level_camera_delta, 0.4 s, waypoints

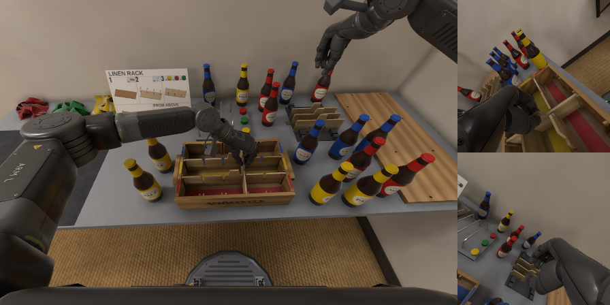R 262 251 491, 0 100 5, -4 -5 100, 22, tips 15 28 124, 21 65 126, 4 65 126, -12 66 122, -28 68 109. L 50 511 346, 6 100 -4, -100 6 -1, 0, tips 16 -40 125, 21 -55 125, 3 -55 124, -12 -51 122, -27 -53 110. Base. Head 0 52. Camera 1414, 0 79 61, 100 0 0

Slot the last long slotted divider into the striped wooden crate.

R500500500500500500501t500500500m500500500l500500500 L499500500500500500504t500502500i500497500m501498500r500497500l500497500 B500500500 E499500
